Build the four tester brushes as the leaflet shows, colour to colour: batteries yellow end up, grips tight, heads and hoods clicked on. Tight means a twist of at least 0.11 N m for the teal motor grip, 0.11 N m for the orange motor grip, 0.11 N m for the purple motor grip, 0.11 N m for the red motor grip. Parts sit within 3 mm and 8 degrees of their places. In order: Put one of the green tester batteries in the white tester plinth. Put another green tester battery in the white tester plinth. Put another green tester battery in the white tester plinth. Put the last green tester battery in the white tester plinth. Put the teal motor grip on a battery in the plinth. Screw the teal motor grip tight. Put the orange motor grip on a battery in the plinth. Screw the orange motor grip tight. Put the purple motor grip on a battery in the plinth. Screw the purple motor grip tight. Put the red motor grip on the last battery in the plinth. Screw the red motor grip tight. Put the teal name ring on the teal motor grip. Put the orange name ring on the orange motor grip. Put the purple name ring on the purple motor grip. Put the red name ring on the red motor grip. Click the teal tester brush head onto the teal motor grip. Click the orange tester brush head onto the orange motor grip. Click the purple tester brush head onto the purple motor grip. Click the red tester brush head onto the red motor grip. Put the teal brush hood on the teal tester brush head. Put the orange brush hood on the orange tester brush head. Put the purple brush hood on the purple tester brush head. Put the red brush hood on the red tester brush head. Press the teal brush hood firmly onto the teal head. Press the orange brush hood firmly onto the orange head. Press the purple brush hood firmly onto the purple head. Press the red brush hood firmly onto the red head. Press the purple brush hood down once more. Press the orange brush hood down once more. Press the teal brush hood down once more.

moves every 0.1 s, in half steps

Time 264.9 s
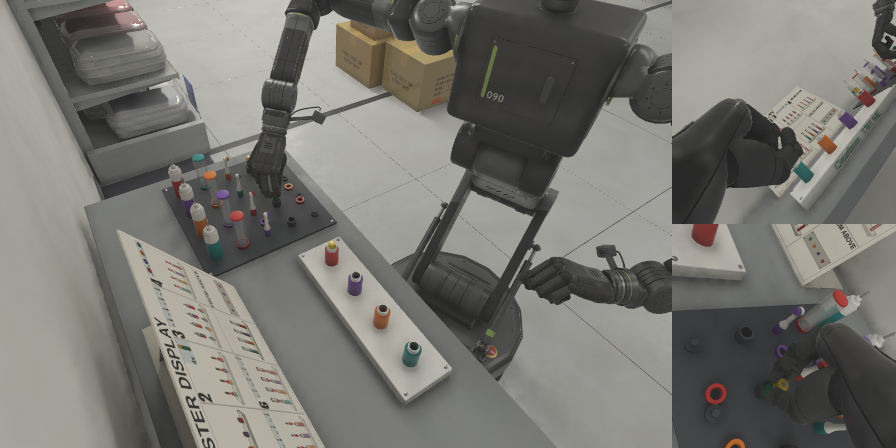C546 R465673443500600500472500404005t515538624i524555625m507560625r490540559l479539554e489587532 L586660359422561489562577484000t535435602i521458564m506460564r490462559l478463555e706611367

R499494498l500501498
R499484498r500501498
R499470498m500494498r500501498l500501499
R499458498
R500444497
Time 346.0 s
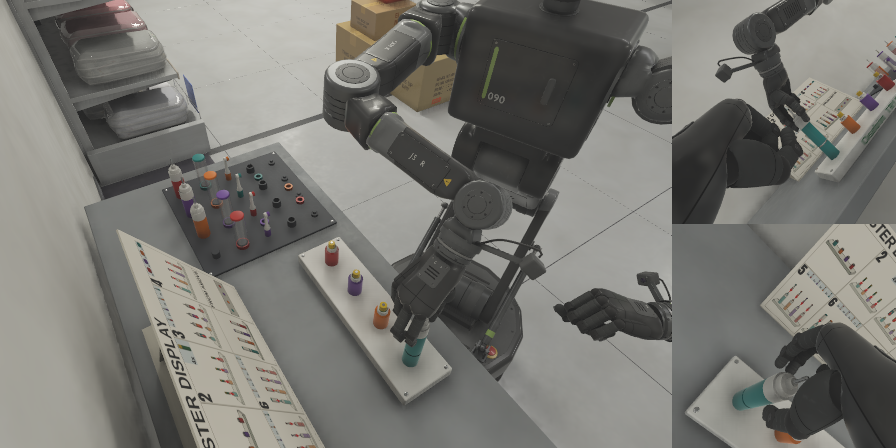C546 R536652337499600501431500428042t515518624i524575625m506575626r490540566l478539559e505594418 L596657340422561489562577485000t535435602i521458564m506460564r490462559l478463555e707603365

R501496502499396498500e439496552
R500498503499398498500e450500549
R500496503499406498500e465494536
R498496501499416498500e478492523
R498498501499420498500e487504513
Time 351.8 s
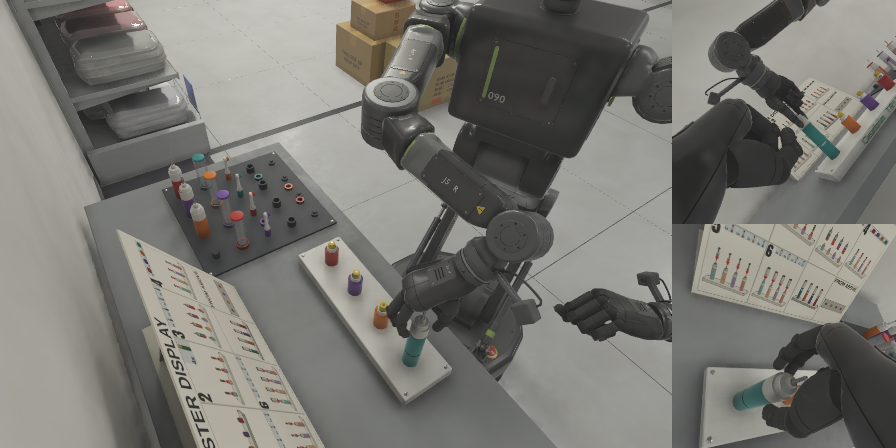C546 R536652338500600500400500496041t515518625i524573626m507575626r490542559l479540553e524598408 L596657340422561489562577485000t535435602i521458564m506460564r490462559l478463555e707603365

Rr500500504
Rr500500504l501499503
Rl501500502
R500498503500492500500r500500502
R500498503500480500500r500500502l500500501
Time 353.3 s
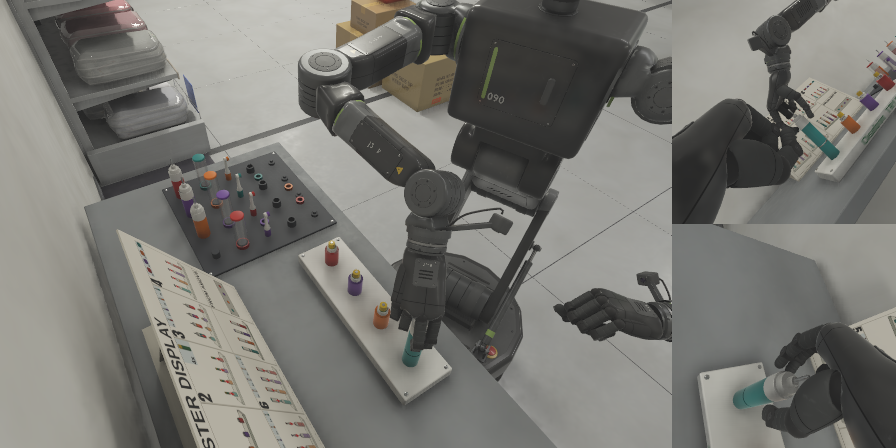C546 R537652336499600500491500400042t515518625i523575626m507575625r490540566l479539559e495594427 L596657340422561489562577484000t535435602i521458564m506460564r490462559l478463555e707603365

R500496500499420498500e487496516
R498498501499424498500
R498498501499426498500
R498498501499424498500
R500498503500420500500
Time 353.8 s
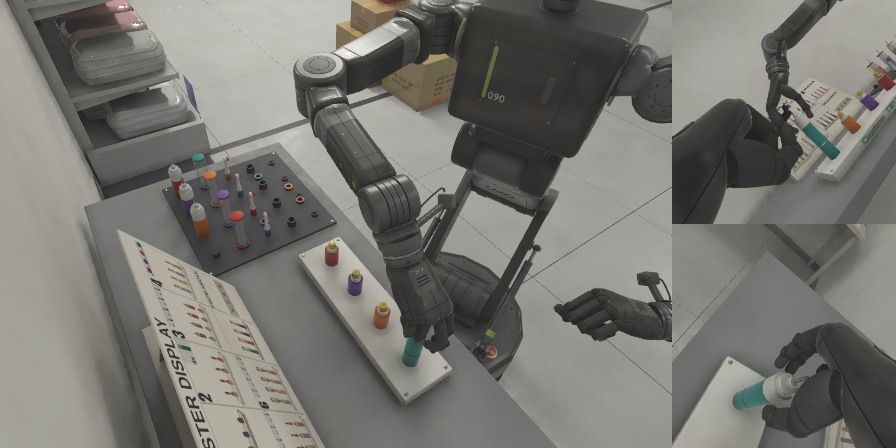C546 R537652336500600500557500418042t515518625i523575626m507575625r490540566l479539559e495598428 L596657340422561489562577485000t535435602i521458564m506460564r490462559l478463555e707603365

R500498503500420500500
R501498504499426498500
R500498503499440498500
R500498503500462500500
hold
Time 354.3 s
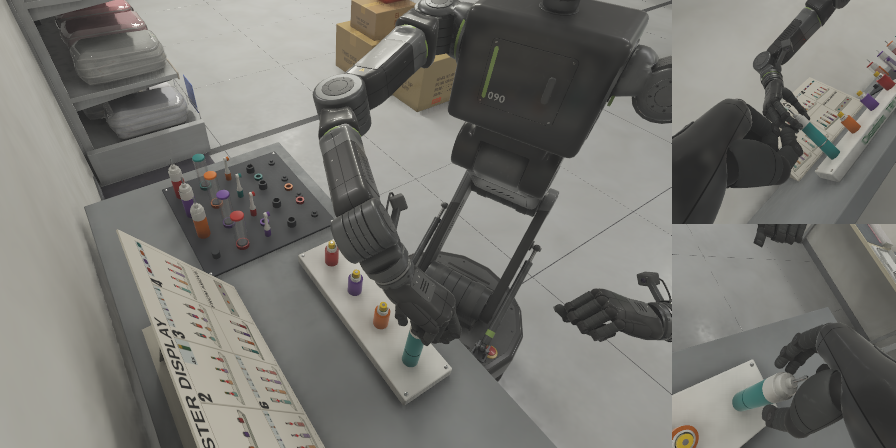C546 R538652336501600500592499462042t515518625i523575626m507575625r490540566l479539559e505602419 L596657340422561489562577485000t535435602i521458564m506460564r490462559l478463555e707603365

hold
Rt500503500i500497500m499498500
Rt500506500i500494500m499495500
Rt500506500i500494500m500495500
Rt500506500i500494500m500495500
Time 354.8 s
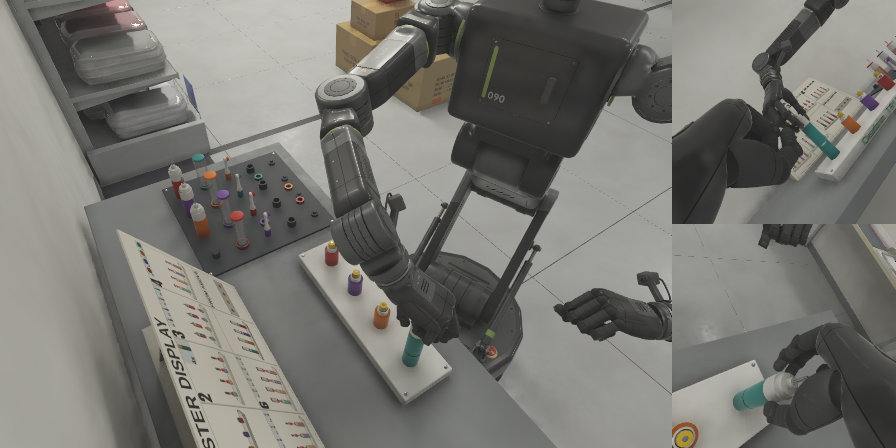C546 R538652336501600500593499463032t515523625i523570626m506571625r490540566l479539559e506602419 L596657340422561489562577485000t535435602i521458564m506460564r490462559l478463555e707603365

Rt500505500i500494500m500495500
Rt500501500i500494500m500495500
Ri500494499m500495500
Ri500499499m500495500
Rt500507498i500496499m500499499
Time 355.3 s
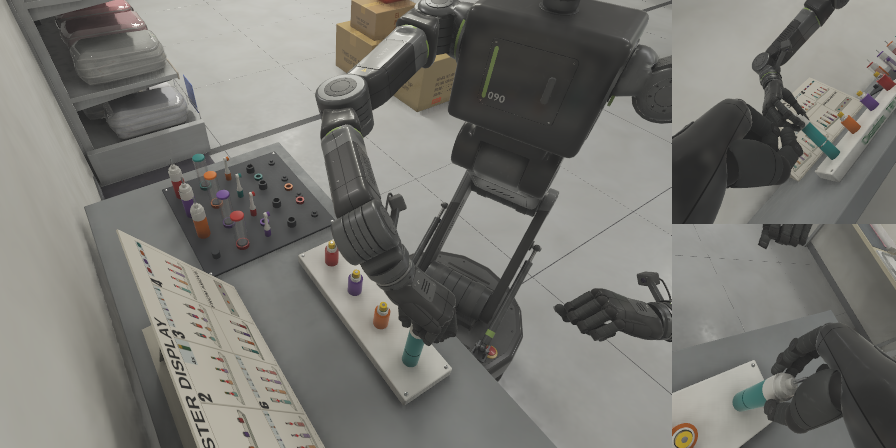C546 R538652336501600500593500463025t515524625i524564625m506564626r490540566l479539559e506602419 L596657340422561489562577485000t535435602i521458564m506460564r490462559l478463555e707603365

Rt501514496i499494498m500497498r500500498l500501498
Rt501516496i499493498m500496498r500500497l501500497
R500496503498514501500t501513497r500500497l501501497
R500496503498532501500r500500497l501501498e471494521
R500498503500554500500r500500497l500500498e458488534
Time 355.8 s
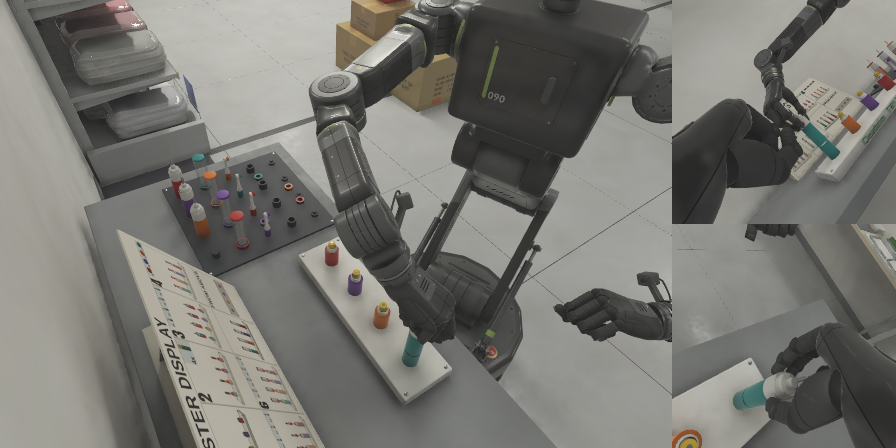C546 R538652336500600500586500449023t515527624i524564625m506565625r490540562l479540555e502602422 L596657340421561489562577485000t535435602i521458564m506460564r490462559l478463555e707603365

R498496501500570500500r500500497l500500498e453480538
R498496501499578498500e459472536
R498496501499578498500t502514497i498492498m500494498r500501497l500501498
R498496501500576500500t502515496m500493497l500501498
R500498503500574500500t502517496i498490498r500501498e494494505
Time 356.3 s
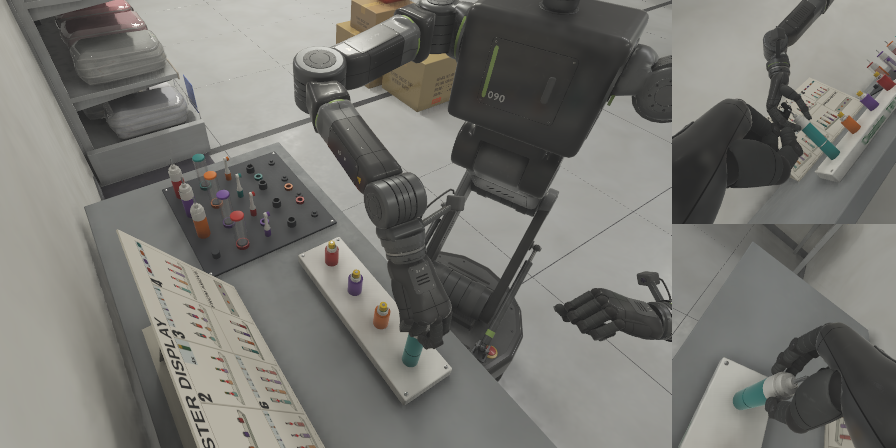C546 R537652336500600500535500406023t515527624i524564626m507565625r490541558l479541552e494594429 L596657340421561489562577485000t535435602i521458564m506460564r490462559l478463555e707603365

R500498503500576500500r500501498l500501499e502522499
R498496501499580498500i499490497l500501499e511522488
R498496501500584500500m499492497r499501499e524506475
R498498501500584500500e533500465
R501498502500584500500e541500459
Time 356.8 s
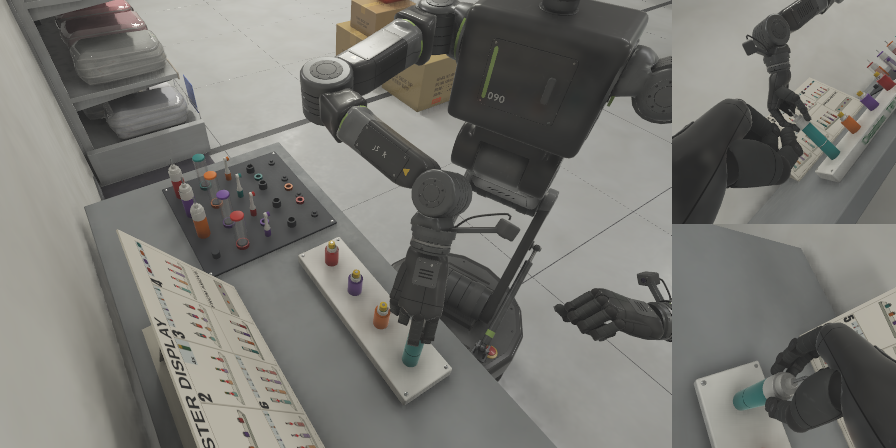C546 R536652336500600500464500407022t515527625i525563626m506565625r490542556l478542551e497597425 L596657340422561489562577485000t535435602i521458564m506460564r490462559l478463555e707603365

R500496503500584500500e549502455
R500496503500584500500e557504453
R500496503501584502500e565504453
R500496503501582502500e569506452
R500496503500582500500e573498453
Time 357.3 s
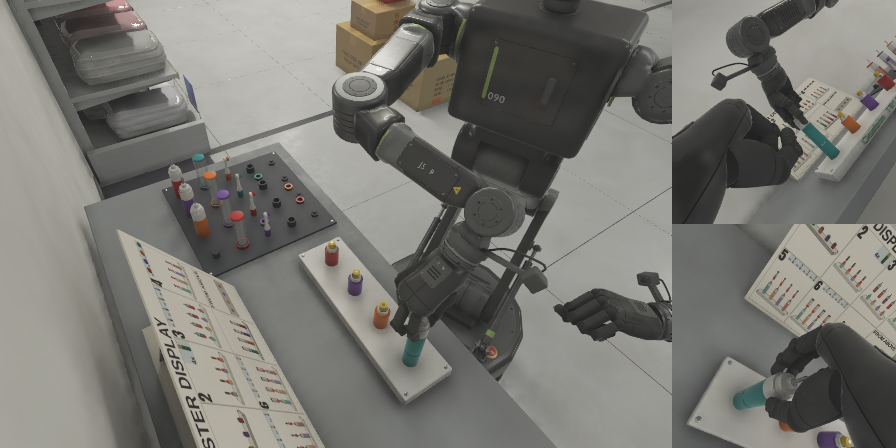C546 R536652337500600500410500457022t515527625i525563626m506565625r490542556l478542551e512599414 L596657340422561489562577485000t535435602i521458564m506460564r490462559l478463555e707603365

R500496503500578500500e571496460
R500496503500562500500
R500498503501542502500t503513497i498493498m500495498r500501499
R500498503500520500500t503512497
hold
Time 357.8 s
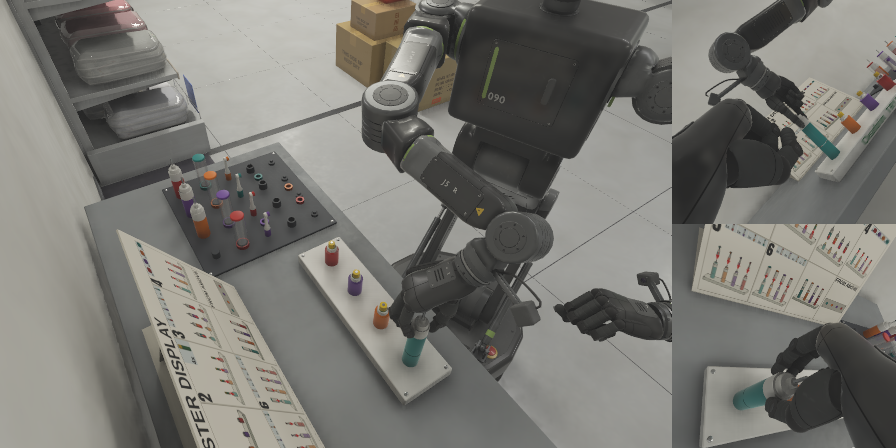C546 R536652338500600500400500496023t515527625i524564626m506565625r490543556l478542551e524599408 L596657340422561489562577485000t535435602i521458564m506460564r490462559l478463555e707603365

hold
Rt502510497i499494498m500496498
Rt500504499i499497499m500498499
R500496503t500499500i500501500m500501500
Ri500501500m500501500
Rt500498500i500502500m500502500
Rt500498500i500502500m500502500
Rt500496500i500505500m500504500r500500501
Rt500493500i500509500m500508500r500499502l500499501
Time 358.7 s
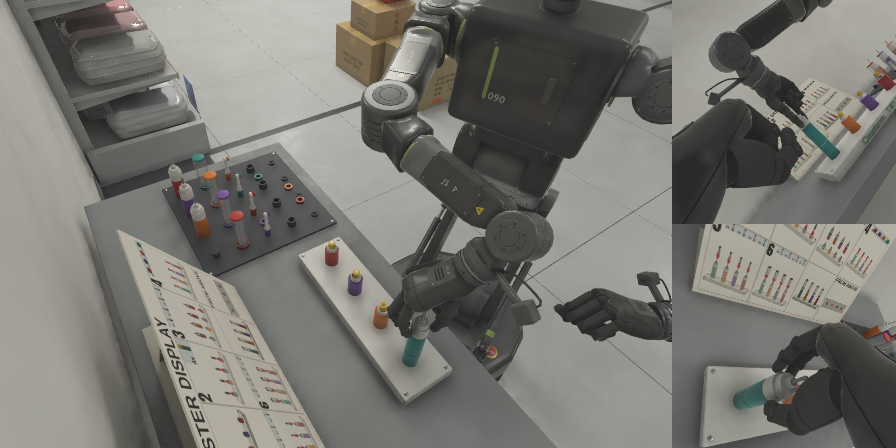C546 R536652338500600500400500496033t515522625i524569626m506570625r490543556l478542551e524599408 L596657340422561489562577485000t535435602i521458564m506460564r490462559l478463555e707603365

Rt500495500r500498506l501498505
Rm500504500r500499504l500499504
Rl500499503
Rr500500502l501498503
hold
R500500503500490500500r500500502l501499502
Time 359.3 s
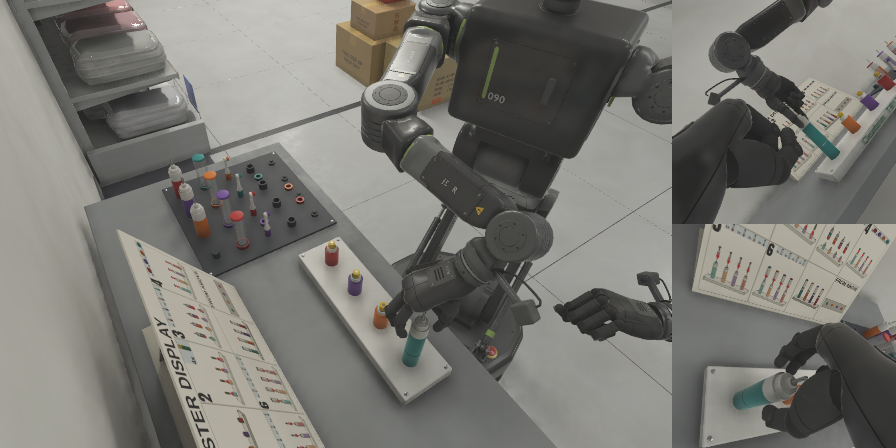C546 R536652338500600500400500496043t515518625i524576626m506575625r490541563l479538557e524599408 L596657340422561489562577485000t535435602i521458564m506460564r490462559l478463555e707603365

R500500503500478500500i500499499r500500502
R500500503500466500500r500500502l500501501
R500498503500454500500r500500502
R498498501500432500500l500501501e443486528
R498498501500412500500r500499501e429484543
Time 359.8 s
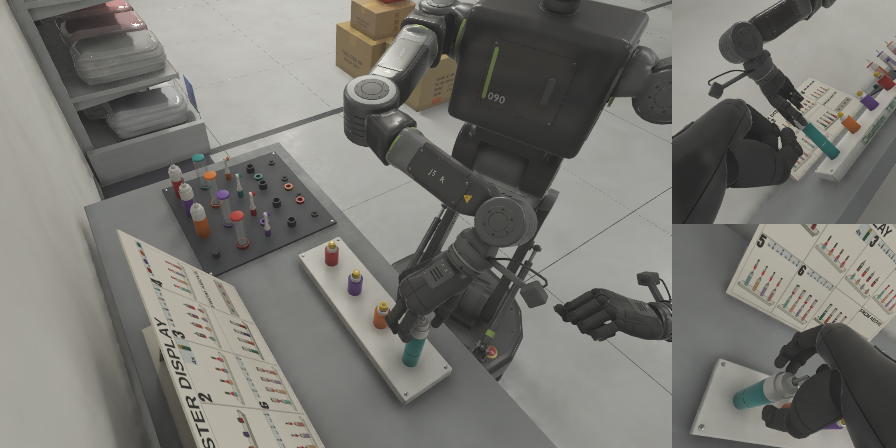C546 R536652337500600500408500460042t515518625i524575625m506575625r490541565l479539559e514598412 L596657340421561489562577485000t535435602i521458564m506460564r490462559l478463555e707603365

R500498503499402498500e424488552
R501498504499398498500e428492554
R501498504499398498500e436496555
R500496503499398498500e448498550
R500496500499404498500e462496539
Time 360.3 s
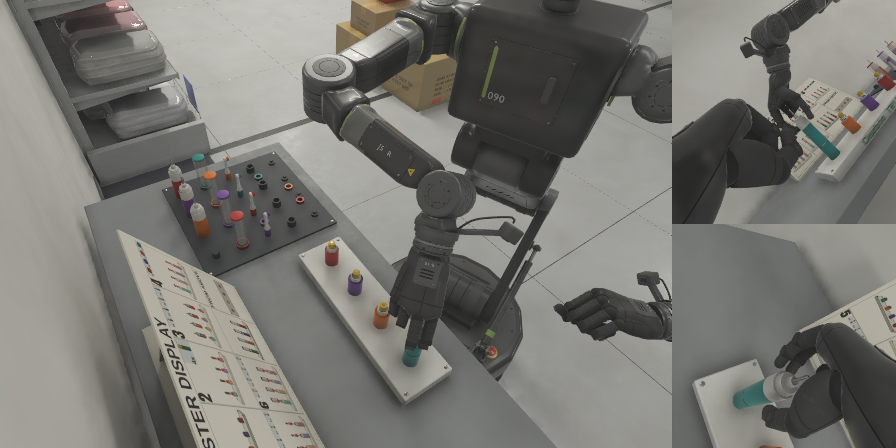C546 R536652336499600500476500403042t515518625i524575625m506575625r490540566l479539559e497596426 L596657340421561489562577484000t535435602i521458564m506460564r490462559l478463555e707603365

R500500503499414498500e476492525
R498498501499420498500
R498494501499422498500
R498498501500422497500
R500498500499422498500
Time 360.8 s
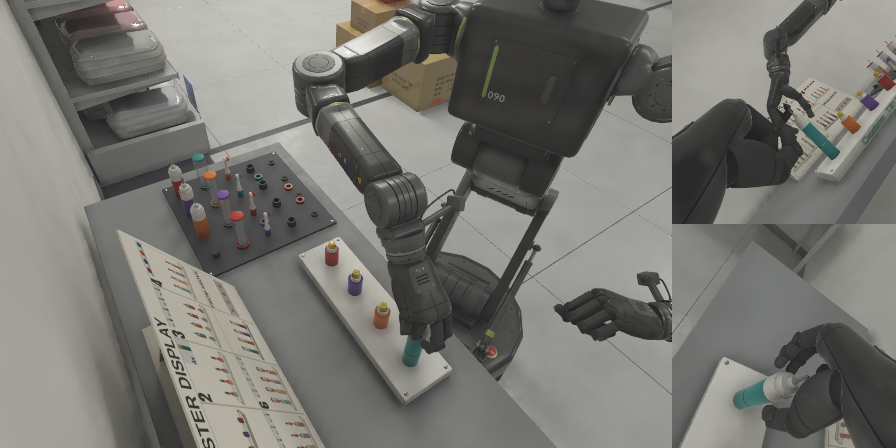C546 R537652336500600500547500412042t515518625i524575625m506575625r490540566l479539559e494597429 L596657340422561489562577485000t535435602i521458564m506460564r490462559l478463555e707603365

R501498502499420498500
R500496503500420500500
R500496503500428500500
R501498504500442500500
R501498504498468501500
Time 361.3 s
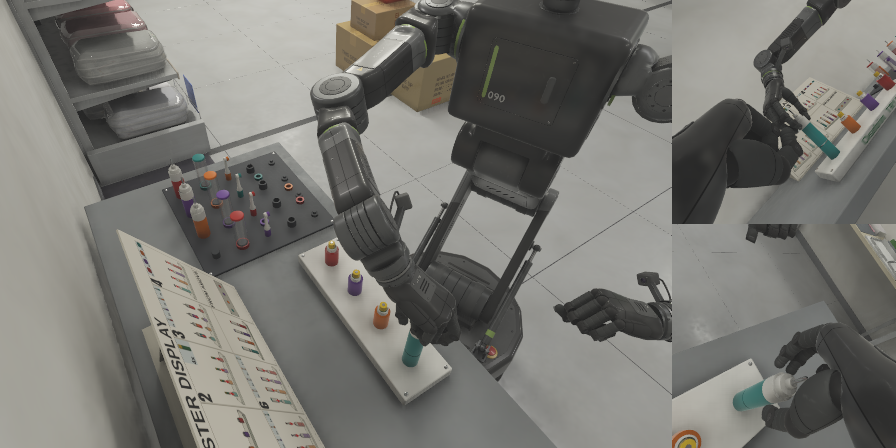C546 R538652336501600501591500458042t515518625i524575625m506575625r490540566l479539559e504603420 L596657340422561489562577485000t535435602i521458564m506460564r490462559l478463555e707603365

R500496503498488501500
hold
Rt500504499i500498500m500498500
Rt500506499i500496500m500495500
Rt500505500
